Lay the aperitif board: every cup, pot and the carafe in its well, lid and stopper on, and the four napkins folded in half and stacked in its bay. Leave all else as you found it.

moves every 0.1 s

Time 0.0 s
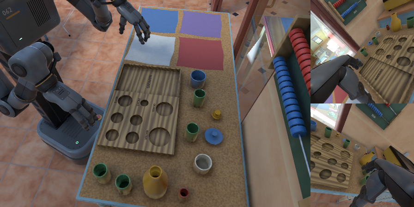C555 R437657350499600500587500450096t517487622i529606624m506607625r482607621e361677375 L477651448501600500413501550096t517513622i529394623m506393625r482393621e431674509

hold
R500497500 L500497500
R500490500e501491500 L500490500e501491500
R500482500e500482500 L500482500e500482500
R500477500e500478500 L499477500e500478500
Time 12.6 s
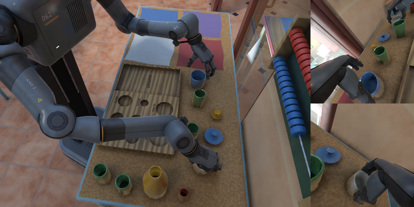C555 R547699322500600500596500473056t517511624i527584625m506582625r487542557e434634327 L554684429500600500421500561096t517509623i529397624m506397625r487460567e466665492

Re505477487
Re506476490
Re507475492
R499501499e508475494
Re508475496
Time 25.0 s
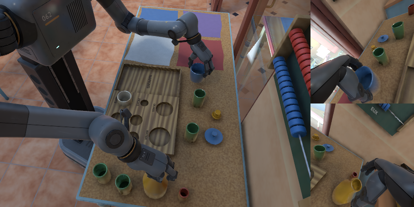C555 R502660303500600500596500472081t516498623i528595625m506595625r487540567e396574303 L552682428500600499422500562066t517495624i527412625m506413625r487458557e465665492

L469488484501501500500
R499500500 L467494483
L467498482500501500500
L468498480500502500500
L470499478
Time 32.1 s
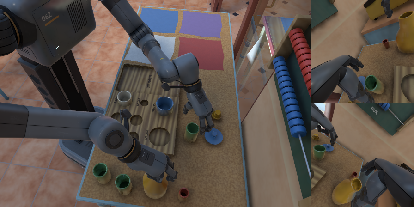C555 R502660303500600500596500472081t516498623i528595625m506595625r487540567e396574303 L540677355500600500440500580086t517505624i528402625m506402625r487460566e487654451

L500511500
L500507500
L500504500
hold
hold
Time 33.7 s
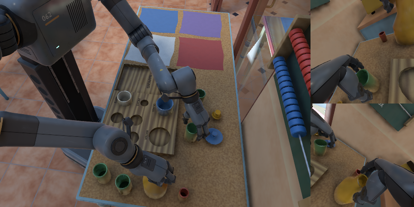C555 R503670303500600500596500473060t517510624i527589625m506585625r487540566e400580301 L540691354500600500440500580068t517494624i528409625m506411625r487460566e486656453

Rr500500501 L499502500t500504500m500498500r500500501
hold
hold
L500499500
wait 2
Rt500505500i500497500m500495500 Lt500497500i500503500m500505500
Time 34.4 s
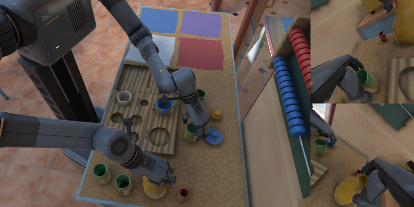C555 R503671303500600500596500473064t517507624i527588625m506587625r487540567e400580301 L540691354500600500440500580072t517498624i528409625m506409625r487460567e485656453

hold
Rt500505500i500496500m500495500 Li500503500m500505500
Rt500504500i500496500m500495500 Lt500497500i500503500m500505500
Rt500504500i500496500m500495500 Li500503500m500505500
Rt500504500i500496500m500495500 Lt500497500i500504500m500505500
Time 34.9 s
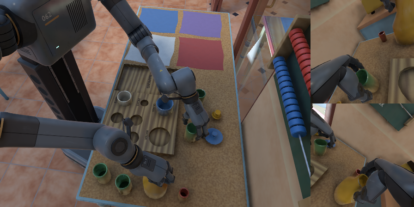C555 R503671303500600500596500473050t517514624i527582625m506579625r487540567e400580301 L540691354500600500440500580062t517494624i527414625m506417625r487460567e485656453

Rt500504500i500495500m500495500 Lt500497500i500504500m500505500
Rt500504500i500495500m500495500 Lt500497500i500504500m500505500
Rt500504500i499494500m500495500 Lt500497500i500504500m500505500
Rt500504500i499494500m500495500 Lt500497500i500504500m500501500
Rt500504500i499494500m500495500 Lt500497500i500505500m500499500
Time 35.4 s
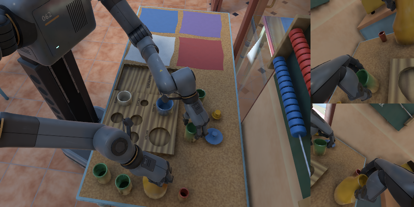C555 R503671303500600500596500473038t517519624i526575625m506572625r487540567e400580301 L540691354500600500440500580052t517490624i527419625m506423625r487460567e485656453

Rt500500499i500498500m500499500 Lt500496500i500505500
Rt500508499i500495499m500497499r500500499 Lt500496500i499506500
Rt501516497i499492498m500493497r500500497 Lt500496500i500500499
Rt502521495i499489497m500491496 Lt500496499i500503499m500503499r500500499
Rr500500497 Lt501488499i499507499m500507499r500500497
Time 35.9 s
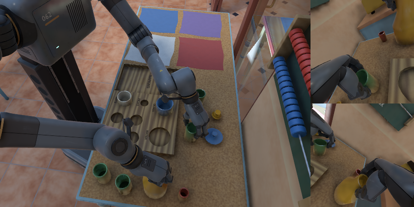C555 R503671303500600500596500473034t517521623i526572625m506570624r487540564e400580301 L540691354500600500440500580047t517486624i526422625m506422624r487460567e485656453

Rt502521495i499488497m500490497r500500497 Lt501481497i499512499m500510498
Rr500500497 Lt501480496i499512498r500500497
Rr500500497 Lt502478496i499514498m500510498r500500497
Lm500511497r500500497
Rr500501497 Lr500500497
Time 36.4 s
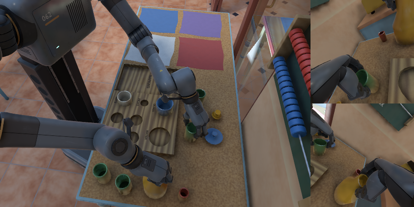C555 R503671303500600500596500473033t517521623i526572625m506570624r487540560e400580301 L540692354500600500440500580044t516485624i526424625m506424625r487460562e485656453

Lm500510497r500500497
hold
Rr500501499 Lr500499498
hold
L500496500
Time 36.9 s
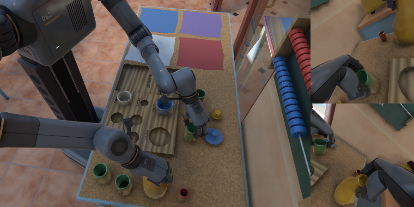C555 R503671303500600500596500473033t517521623i526572625m506570624r487542557e400580301 L540691354500600500440500580044t517485624i526425625m506425624r487459558e485656453

L500492500r500499499
L500486500
L499480500
L496473501
L491470501
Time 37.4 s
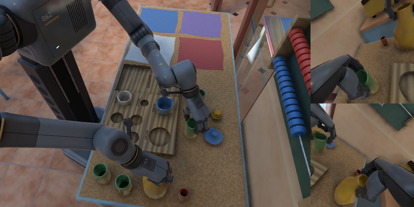C555 R503671303500600500596500473033t517521623i526572625m506570624r487542557e400580301 L539681354500600500440500580044t517485624i526425625m506425624r487458557e487655453

L481474502501501500500
L470482503
L464490504500501501500
L461496504500502501500
L460499504
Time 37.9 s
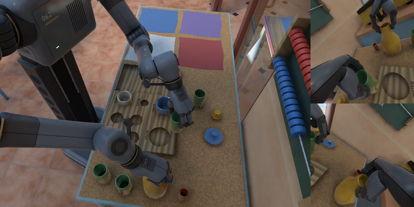C555 R503671303500600500596500473033t517521623i526572625m506570624r487542557e400580301 L522675356500600500442500581044t517485624i526425625m506425624r487458557e482659456

L461499504
L461499504500501500500
L461499505500502500500
L461499507501502501500
L462499508
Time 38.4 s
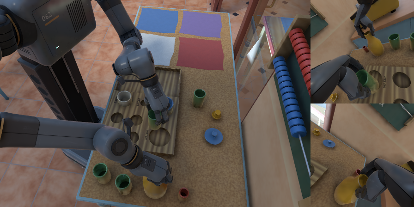C555 R503671303500600500596500473033t517521623i526572625m506570624r487542557e400580301 L501674360500600500443500582044t517485624i526425625m506425624r487458557e474664460

L462499509500501500500e489506509
L462499510500502500500
L463500512
L463500513
L464500514500501500500
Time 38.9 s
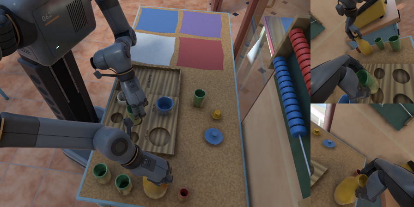C555 R503671303500600500596500473033t517521623i526572625m506570624r487542557e400580301 L480674366500600500445500583044t517485624i526425625m506425624r487458557e467668466

L464500515500502500500
L466501516
L468502515501501501500
L474507512501501501500t504478496r500499499
L480512509
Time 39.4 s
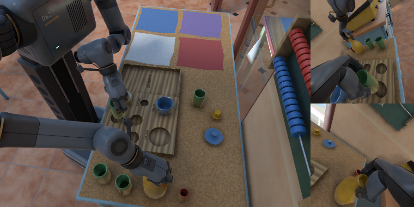C555 R503671303500600500596500473033t517521623i526572625m506570624r487542557e400580301 L465676373500600500446500584044t517485624i526425625m506425624r486458557e459670473

L488514505500501500500
L494514503
L498511501
L499507500
L500504500
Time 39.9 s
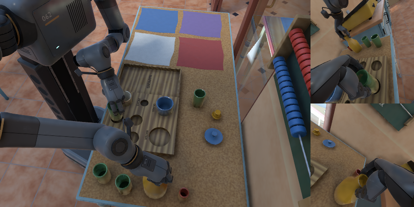C555 R503671303500600500596500473033t517521623i526572625m506570624r487542557e400580301 L461683374500600500447500585044t518485624i526425625m506425624r486457556e458670478

Lt501478496
hold
hold
L500500500
L500501500499500501500
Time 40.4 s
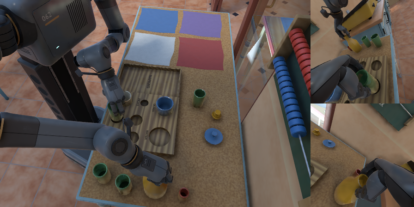C555 R503671303500600500596500473033t517521623i526572625m506570624r487542557e400580301 L462683374500600500447500585044t517485624i526425625m506425624r486457556e458670478

L501503501
L501504501
L500504500
L499504500
L499505500
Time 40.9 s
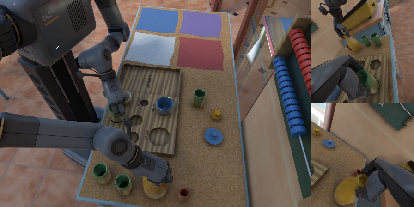C555 R503671303500600500596500473033t517521623i526572625m506570624r487542557e400580301 L462686374499600500447500585044t517485624i526425625m506425624r486457556e457670479

L500506500
L500507500
L500507501
L499505501
L499504500
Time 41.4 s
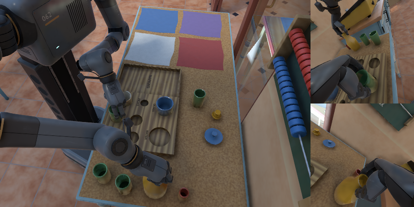C555 R503671303500600500596500473033t517521623i526572625m506570624r487542557e400580301 L462689375499600499447500585044t517485624i526425625m506425624r486457556e457670481

L500503500
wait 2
Lt501483497i499509498m500507498
Lt500494500i500503500m500502500
Lt500501500i500499500m500499500
Lt500501500i500499500m500499500
Lt500501500i500498500m500498500
L500501500t500502500i500498500m500498500
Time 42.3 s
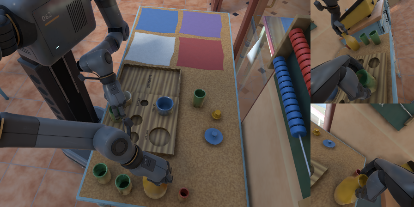C555 R503671303500600500596500473033t517521623i526572625m506570624r487542557e400580301 L462690374499600500447500585049t517488624i526422625m506423624r486457556e457670481

Lt500505500i501493500m500494500r500501502
Lt500510500i501489500m500489500r500501505
Li501489500m500489500r500501505
Lt500505500r500501505
Lt500501500r500501505
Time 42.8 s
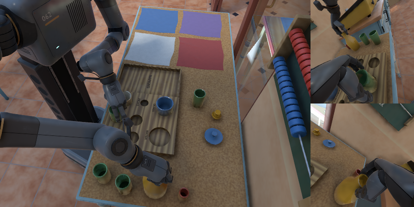C555 R503671303500600500596500473033t517521623i526572625m506570624r487542557e400580301 L462690374499600499447500585071t517497624i528410625m506411625r487458562e457670481

Lr500501504
Lr500501503
hold
hold
L499497500
L500493500e504500498
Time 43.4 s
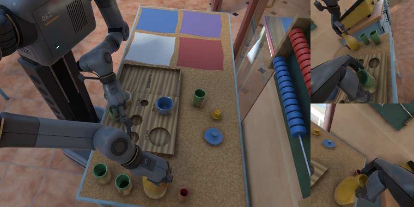C555 R503671303500600500596500473033t517521623i526572625m506570624r487542557e400580301 L462690374499600499447500585071t517497624i528409625m506410624r487460566e457670481

L500487500e505500496
L500481501
L502475501
L505471501500499500500
L515472504500498500500
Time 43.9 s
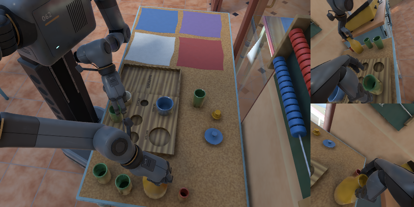C555 R503671303500600500596500473033t517521623i526572625m506570624r487542557e400580301 L464677375499600499446500584071t517497624i528409625m506410624r487460566e459670477

L527476507500497500500
L536486510500496500500
L540494511500495500500
L542498511500495500500
L542499511501496499500
